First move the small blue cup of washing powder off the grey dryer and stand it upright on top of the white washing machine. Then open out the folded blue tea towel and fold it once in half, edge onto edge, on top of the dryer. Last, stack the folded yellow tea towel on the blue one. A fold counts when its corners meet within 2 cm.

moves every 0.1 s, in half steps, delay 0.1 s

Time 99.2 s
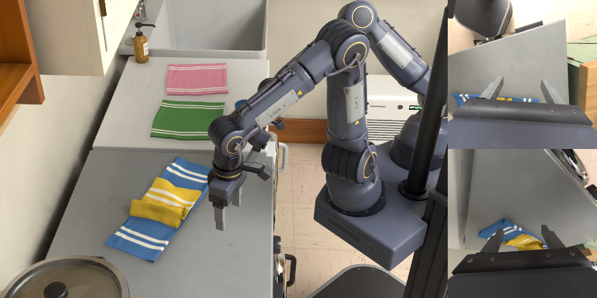C537 R502768588453582468556500417080e590679637 L493747511500600500458500409081e557651535

L411528539
L413528539500500502497
R502498500 L409530540501500506500
L409532540505500511500
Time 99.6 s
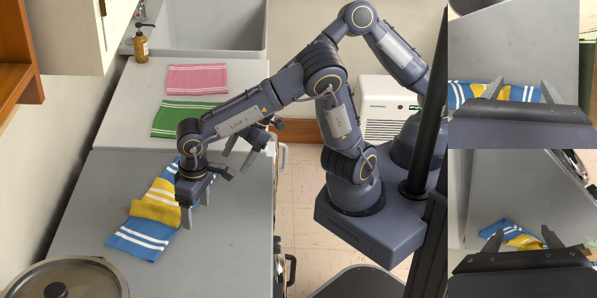C537 R502768588452582468556500417080e590679638 L474754519500600501458500409081e544659521

L405530543505500513500
L407530540505500513497e433552467
L407530540505500513500
L416528534505500513497
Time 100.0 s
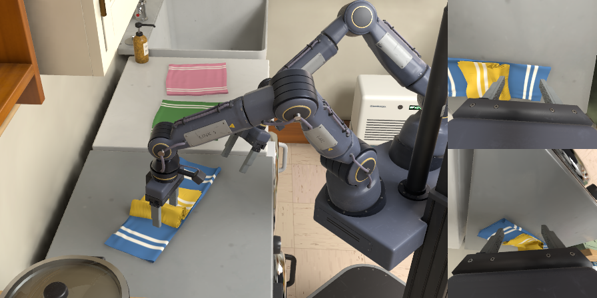C537 R502768588452582468556500417080e590679637 L454761528491600504458500409075e529669515

L448516523504500509500
L481504508501500506497
hold
L504496499500500500497
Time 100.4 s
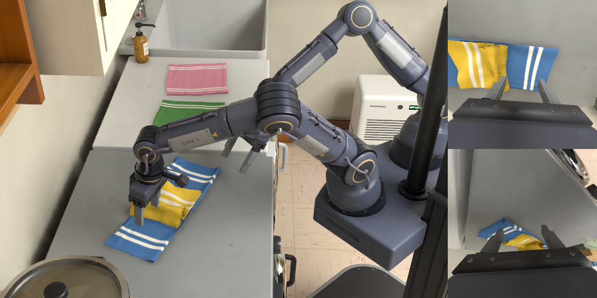C537 R502768588452582468556500417080e590679637 L446763531487599506458500409069e525673514

L504498499
L504498499500500500497
L504498499
L504498499500500502497
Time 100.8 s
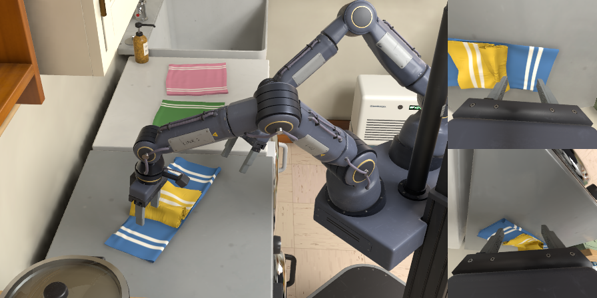C537 R502768588453582468556500417080e590679637 L446763531487599506458500409063e525673514

L502498500
L502498500500500500497
hold
L504498499500500500497
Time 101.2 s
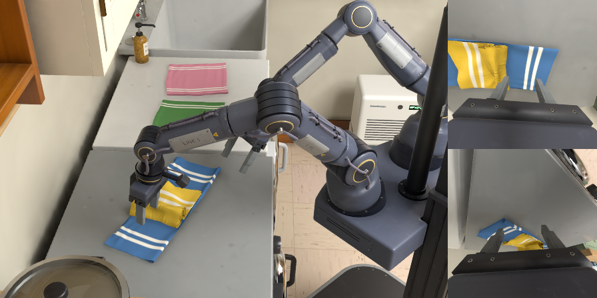C537 R502768588453582468556500417080e590679637 L446763531487599506458500409057e525673514

hold
L502496501500500500497
hold
L502498500500500500497
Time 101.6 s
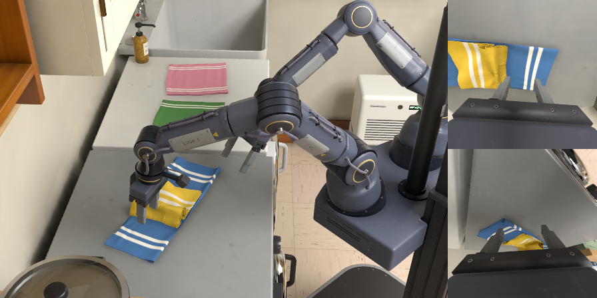C537 R502768588453582468556500417080e590679637 L446763531487599506458500409051e525673514

hold
L504498499500500500497
hold
R500498500500500500486 L502498501500504500500
